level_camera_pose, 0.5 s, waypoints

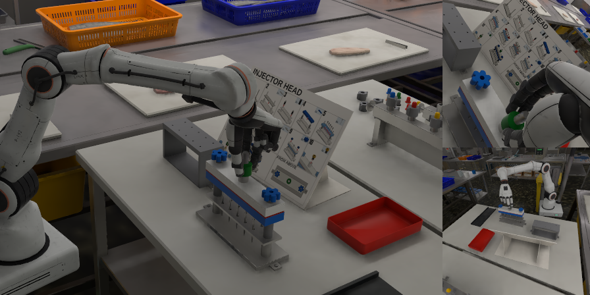R 84 752 1357, 0 100 1, 46 -1 89, 24, tips 22 43 176, 34 87 178, 9 90 178, -14 58 84, -30 58 76. Base. Camera 1811, 2 46 89, 100 -4 0
R521688589500600501546499589024t500500500i500500500m500500500r500500500l500500500 B500500500

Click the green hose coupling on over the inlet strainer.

R521686589500600501561499579009t502527491i498488496m499486494r499502496l500502496
